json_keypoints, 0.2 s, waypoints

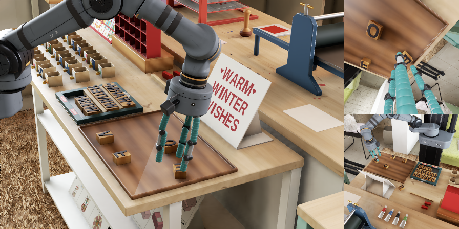R 440 -386 54, -19 6 -98, 93 -31 -20, 58. Base. Camera -115 -1456 766, 41 80 -44, 89 -45 1
{"arm": {"points": [462.0, -393.7, 172.1, 403.5, -374.1, 62.1, 476.1, -398.4, 46.8]}, "base": [0.0, 0.0, 0.000]}

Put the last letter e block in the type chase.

{"arm": {"points": [462.0, -393.7, 164.1, 403.5, -374.1, 54.1, 476.1, -398.5, 38.8]}}
